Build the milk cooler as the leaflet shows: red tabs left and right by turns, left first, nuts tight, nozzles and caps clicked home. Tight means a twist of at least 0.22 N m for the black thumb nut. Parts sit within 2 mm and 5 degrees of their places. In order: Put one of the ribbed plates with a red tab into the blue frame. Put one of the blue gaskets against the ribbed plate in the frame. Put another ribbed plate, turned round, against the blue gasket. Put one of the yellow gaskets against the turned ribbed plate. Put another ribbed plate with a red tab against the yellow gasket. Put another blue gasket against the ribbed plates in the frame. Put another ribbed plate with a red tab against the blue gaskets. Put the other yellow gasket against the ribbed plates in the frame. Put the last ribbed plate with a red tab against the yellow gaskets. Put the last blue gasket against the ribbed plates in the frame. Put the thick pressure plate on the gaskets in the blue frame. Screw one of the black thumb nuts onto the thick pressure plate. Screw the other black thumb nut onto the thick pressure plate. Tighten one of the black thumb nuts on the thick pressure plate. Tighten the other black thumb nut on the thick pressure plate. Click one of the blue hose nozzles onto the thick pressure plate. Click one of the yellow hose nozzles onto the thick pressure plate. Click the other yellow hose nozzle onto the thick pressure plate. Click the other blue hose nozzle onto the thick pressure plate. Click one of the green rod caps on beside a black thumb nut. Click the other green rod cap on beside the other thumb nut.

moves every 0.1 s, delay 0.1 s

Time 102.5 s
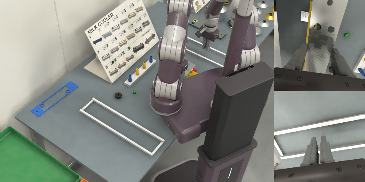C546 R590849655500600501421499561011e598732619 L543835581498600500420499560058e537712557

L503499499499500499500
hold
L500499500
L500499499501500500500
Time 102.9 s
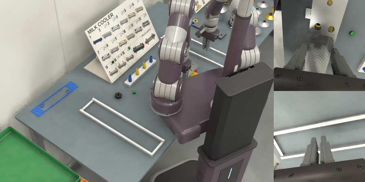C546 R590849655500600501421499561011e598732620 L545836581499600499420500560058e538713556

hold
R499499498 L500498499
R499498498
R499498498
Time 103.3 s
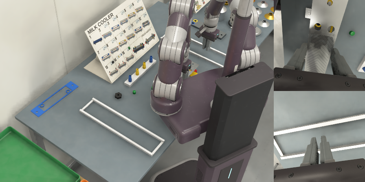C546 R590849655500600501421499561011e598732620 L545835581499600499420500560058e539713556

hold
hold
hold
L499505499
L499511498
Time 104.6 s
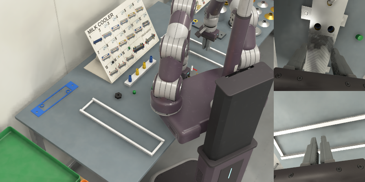C546 R589849655500600501421499561011e598732619 L545848581499600499420500560058e542722567

hold
L499499498
hold
L499498498
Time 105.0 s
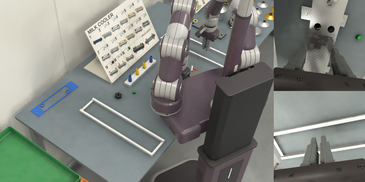C546 R589849655500600501421499561011e598732620 L545848581499600499420500560058e542722567

L499498498
hold
hold
L500503499
L500507499
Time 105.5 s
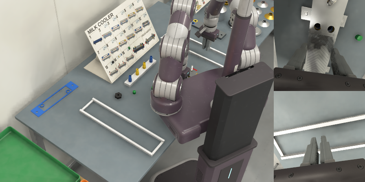C546 R590849655500600501421499561011e598732620 L545848581499600500420500560058e541722566

hold
L499501499500500499510
L499500499500500499507
hold
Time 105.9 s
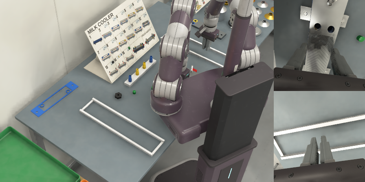C546 R589849655500600501421499561011e598732620 L545850581500600499420500560068e542724568

L500499498
L499497498
L496490499501497500500
L490483499501493500500
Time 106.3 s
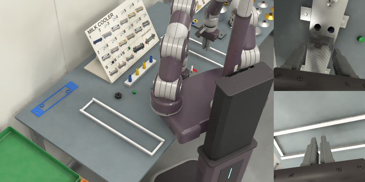C546 R589849655500600501421499561011e598732620 L545849581500600499420501560065e541723568

L472486497500483500500
L454494496499472500500
L444500496499466500500
L441501496500463501500
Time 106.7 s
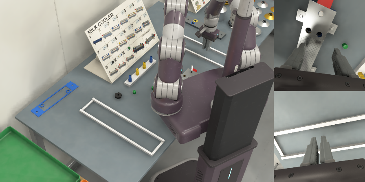C546 R590848655499600501421499561011e598732620 L534844580501600499408501539065e532719565

L440503495500463502500
L440504495500463501460
L440504496500462501460
L440504495500462501460
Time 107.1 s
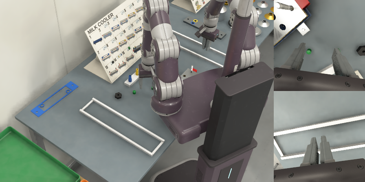C546 R589849655500600501421499561011e598732619 L508846579501600500401501484056e513720564

L439504494499463502489
L439504494499463502500
L440505495500463502500
L441505496500462501500
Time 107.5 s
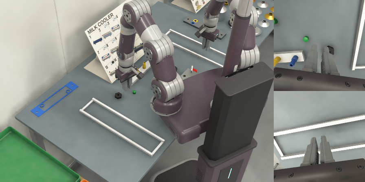C546 R589848655500600501421499561011e598732619 L483848577502600500425501433015e496724560

L441504496499462501500
L440504495499462501500
L440504495500463502500
L441504496500463502500
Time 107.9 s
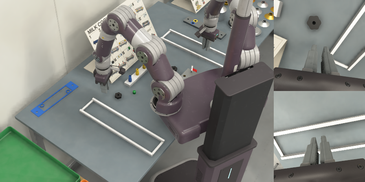C546 R589848655500600501421499561011e598732619 L457850576502600499473500404015e481730556

L442504496499463501500
L441504496499462501500
L440504496500462501500
L442505496500463502500
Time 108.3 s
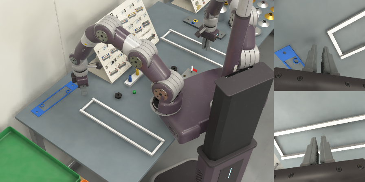C546 R589848654500600501421499561011e598732619 L432852574502600499529499404015e469740553

L447507497500467502500
L455509497500471501500
L473513498500482501500
L489515499500492502500
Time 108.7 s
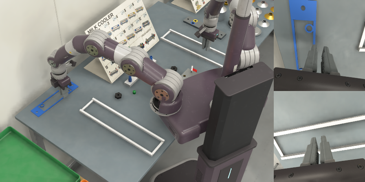C546 R589848654500600501421499561011e598732619 L409855573502600499571498430015e459756551

L497510500
hold
hold
hold
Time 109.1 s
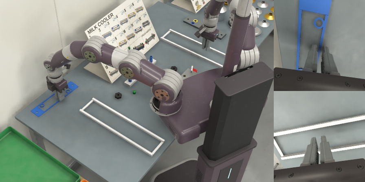C546 R589848654500600501421499561011e598732619 L405860572501600499576499435015e457761551

hold
hold
L502499501
hold
L502498500
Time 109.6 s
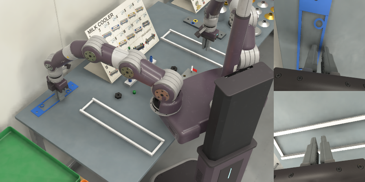C546 R589848654500600501421499561011e598732619 L405860573501600499576499435015e457761551

hold
hold
L501503499
L502506499
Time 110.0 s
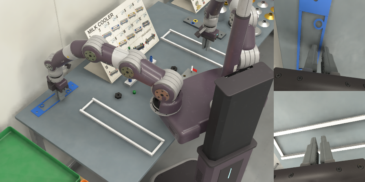C546 R589848654500600501421499561011e598732619 L406860573500600499576499435015e457761551

L502506499
L501505499
L501503499
hold
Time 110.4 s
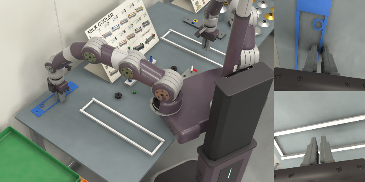C546 R589848654500600501421499561011e598732619 L406863573501600499576499435015e457763551

hold
L501500499500500500497
hold
hold
L501500499500500500497
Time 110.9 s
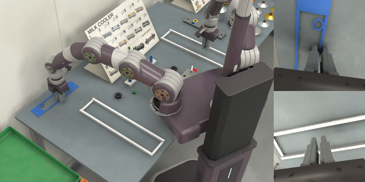C546 R589848654500600501421499561011e598732619 L406863573500600499576499435012e457763551

hold
L501500500500500500497
hold
hold
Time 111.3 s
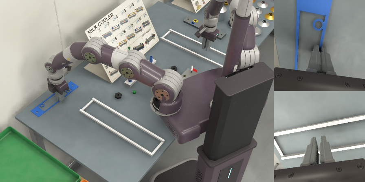C546 R589848654500600501421499561011e598732619 L406863573501600499576499435005e457763551

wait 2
L502492499
L502484499
L501476500
L501474500
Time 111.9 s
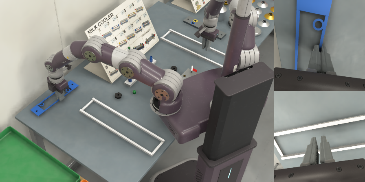C546 R589848655500600501421499561011e598732619 L406860573500600499576499435005e457760551

L501477499
L501484499
hold
L500497500
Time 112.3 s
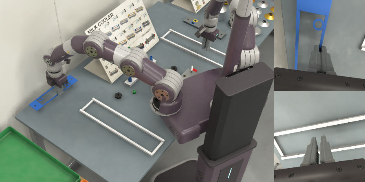C546 R589848654500600501421499561011e598732619 L406851573501600499576499435005e459754550

hold
hold
B500500501
B498496508
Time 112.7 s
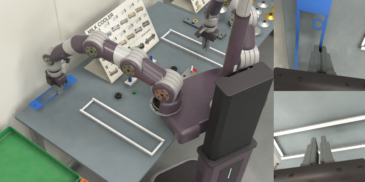C546 R589848654500600501421499561011e598732619 L406850573501600499576499435005e459754550

B496489522
L503497499 B494481538
B491474551
B490468561
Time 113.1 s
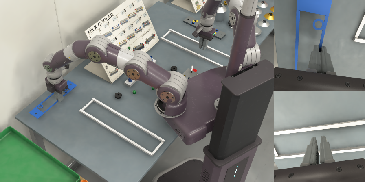C546 R584848656500600501416499554011e597731621 L408850559501600499581499442005e463754543

B489465567
B489465569
B489466568
B490468563
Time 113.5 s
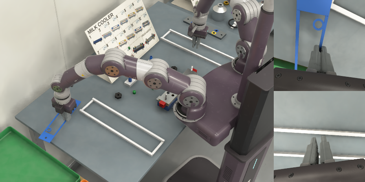C546 R574848659499600501407499536011e593732627 L422850528501600500591499459005e477754524

B491473553
B493479540
B496487525
B499495511
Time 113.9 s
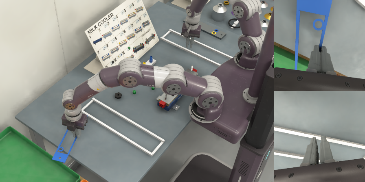C546 R567848659499600501402499522011e589732631 L435850508501600500596499473005e491754510

hold
hold
hold
hold
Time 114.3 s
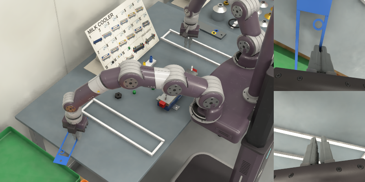C546 R565848659500600501402499521011e588732631 L435851506501600500597499474005e493754509

hold
hold
hold
hold
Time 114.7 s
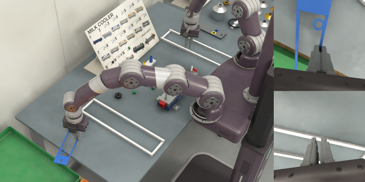C546 R566848659499600501402499521011e588732631 L435850507501600500597499474005e493754509

hold
R506500508500495500500 L510497507500501500500
R512501518500490500500 L520496515500502500500
R518502529500484500500 L532495524500503500500
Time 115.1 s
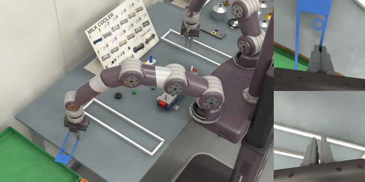C546 R567848661500600501401499516011e589732632 L437850508501600500596499473005e493753510

R522502537500479500540 L540493530500503500500
R526502543500475500540 L546492534500504500500
R528502546501473500540 L548493536500504499500
R528503547501472500517 L548493537500504499500
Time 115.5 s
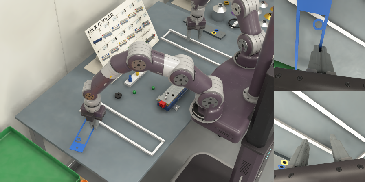C546 R577850678499600500401499483062e595736641 L455848522499600499595500468005e501740517

R528503547501472500500 L548493536501505499500
R528503547501473499500 L548493536501505499500
R527502546501474499500 L548493536501504499500
R525503542501475500500 L548493536501504499500
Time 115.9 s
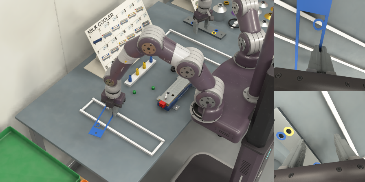C546 R588851699499600500417499445068e603744651 L475845538499600499592500462005e511730527

R521505535501479500500 L548493536500505499500
R514507523502486499500 L548494536500505499500
R508509512502492499500 L548494536501504499500
R503506505 L547493536501504498500
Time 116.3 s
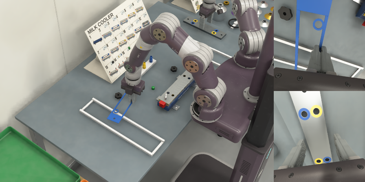C546 R596854712500600500435500424068e608753658 L496842554499600498590500455005e523723537

L547493535501504498500
L548494535501505499500
L548494536501505499500
L548493537501504499500
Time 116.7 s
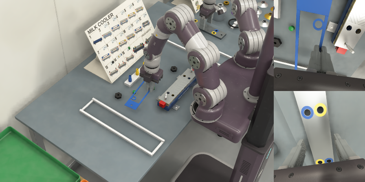C546 R597855713500600501436501423068e608755659 L516839570499600498586500449005e536720545

L548493537501504499500
L548493536501505498500
L548493535501505498500
L545493533501504498500
